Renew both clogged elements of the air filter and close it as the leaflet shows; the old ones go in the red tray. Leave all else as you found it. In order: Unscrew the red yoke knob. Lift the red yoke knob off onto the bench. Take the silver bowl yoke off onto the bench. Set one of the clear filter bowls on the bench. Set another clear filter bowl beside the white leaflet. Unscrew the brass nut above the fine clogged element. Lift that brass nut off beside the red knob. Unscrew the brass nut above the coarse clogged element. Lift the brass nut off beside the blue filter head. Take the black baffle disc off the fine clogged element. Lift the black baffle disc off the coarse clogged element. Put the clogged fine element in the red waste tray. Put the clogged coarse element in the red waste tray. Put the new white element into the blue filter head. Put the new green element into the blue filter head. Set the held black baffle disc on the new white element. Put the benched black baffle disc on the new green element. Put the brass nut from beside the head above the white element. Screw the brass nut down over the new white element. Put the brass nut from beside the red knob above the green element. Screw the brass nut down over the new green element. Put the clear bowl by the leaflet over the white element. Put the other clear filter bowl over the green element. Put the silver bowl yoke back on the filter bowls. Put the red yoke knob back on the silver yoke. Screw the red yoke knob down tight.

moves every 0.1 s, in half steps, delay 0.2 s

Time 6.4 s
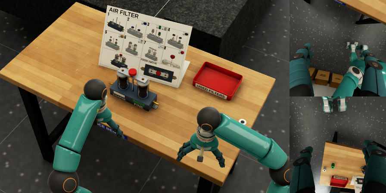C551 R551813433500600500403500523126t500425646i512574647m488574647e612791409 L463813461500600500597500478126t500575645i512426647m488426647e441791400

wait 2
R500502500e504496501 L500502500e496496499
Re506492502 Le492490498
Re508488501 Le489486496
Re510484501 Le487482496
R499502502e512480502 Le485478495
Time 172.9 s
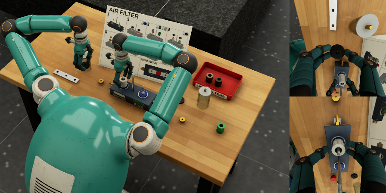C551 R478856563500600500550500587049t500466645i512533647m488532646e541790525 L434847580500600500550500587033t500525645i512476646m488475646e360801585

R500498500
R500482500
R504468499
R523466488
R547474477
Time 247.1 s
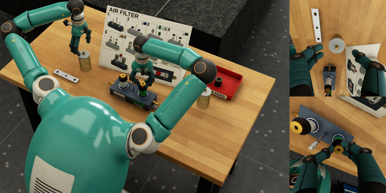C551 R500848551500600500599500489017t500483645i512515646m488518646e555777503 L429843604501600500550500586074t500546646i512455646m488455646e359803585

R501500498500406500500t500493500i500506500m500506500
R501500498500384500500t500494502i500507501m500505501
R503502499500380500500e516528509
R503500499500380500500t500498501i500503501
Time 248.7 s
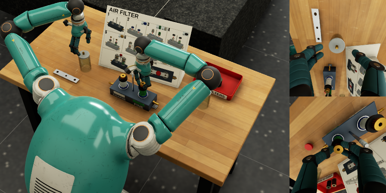C551 R500848550500600500451500587014t500484644i512514645m488515646e562791507 L429842604501600500550500586074t500546646i512455646m488455646e359803585

R497498501500596500500t500533480i500477489m500474487e490474493
R497498501500618500500t500532480
R499498502500622500500
R499498502500622500500e488470490
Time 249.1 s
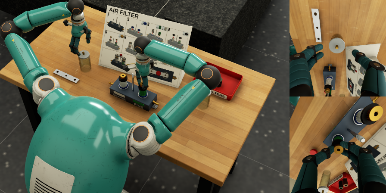C551 R500848550500600500495500600013t500485644i512513645m488515646e560787506 L429843604501600500550500586074t500546646i512455646m488455646e359803585

R499498502500622500500
R499498502500620500500e487470489
R499498502500620500500t500525487i500482492m500480491
R499498502500620500500t500509497i500494498m500493498e485470489
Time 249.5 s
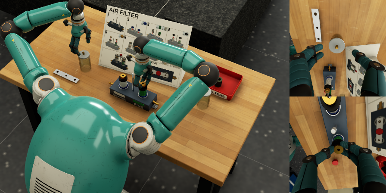C551 R500848551500600500575500566013t500485644i512513645m488515646e558782504 L429842604501600500550500587074t500546646i512455646m488455646e359803585

R499498502500612500500t500499500i500501500m500501500
R500500500500572500500t500498500i500502500m500502500
R498500499500518500500t500497500i500502500m500502500
R499500497500454500500t500496500i500503500m500503500
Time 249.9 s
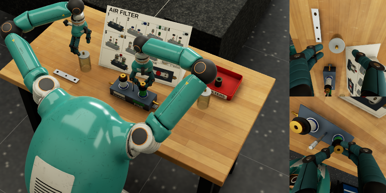C551 R500848551500600500599500489017t500483645i512515646m488517646e555777503 L429842604501600500550500586074t500546646i512455646m488455646e359803585

R499500497500406500500t500494500i500507500m500506500e513520506
R501500498500384500500i500508500m500507500
R503500499500380500500i500506500m500505500e515526507
R503502499500380500500t500498501i500502501m500502501
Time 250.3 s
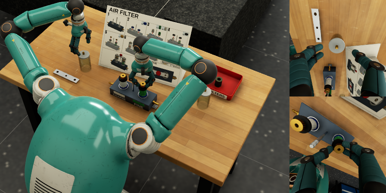C551 R500847551500600500595500530027t500478645i512521646m488522646e557780504 L429842604501600500550500586074t500546646i512455646m488455646e359803585

R503500499500380500500
R503500499498380499500m500499500e510524509
R502500501498380499500t500504500i500496500m500495500
R502500501500378500500t500511500i500489500m500488500
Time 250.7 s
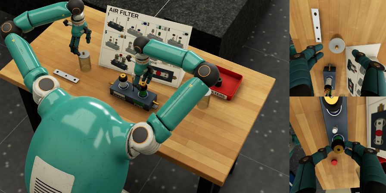C551 R500848550500600500536500593033t500475645i512525647m488525647e560786506 L429842604501600500550500586074t500546646i512455646m488455646e359803585

R502502501500386500500t500510497i500492498m500492498e511524506
R500500500500430500500t500502500i500497500m500497500
R498500499500482500500t500504499i500496499m500496499
R498500499500546500500t500519493i500486495m500485495
